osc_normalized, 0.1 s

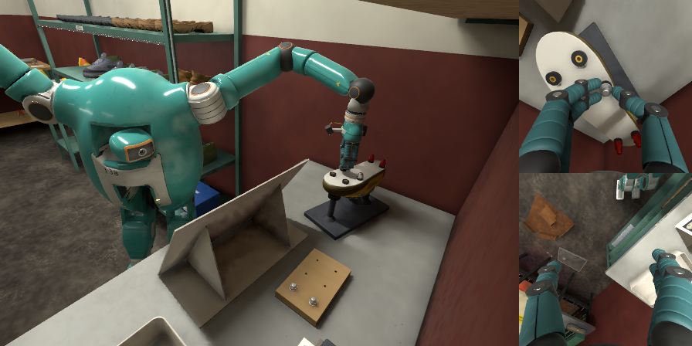R 364 -306 468, 0 0 -100, 0 100 0, 126, tips 0 -75 146, 12 74 147, -12 74 147. L 117 682 199, 0 0 -100, -99 12 0, 13, tips 0 17 146, 12 -14 147, -12 -13 147. Base. Camera 850 334 600, -86 8 -51, 7 100 4

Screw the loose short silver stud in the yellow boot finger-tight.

[0.000, 0.000, 0.000, 0.000, 0.000, 0.000, -1.00, 0.000, 0.000, 0.000, 0.000, 0.000, 0.000, 0.000, 0.000, 0.000, 0.000, 0.000, 0.000, 0.000, 0.000, 0.000, 1.00, 0.000, -0.059, -0.024, 0.000, 0.039, -0.015, 0.000, 0.039, -0.015, 0.000, 0.000, 0.000]
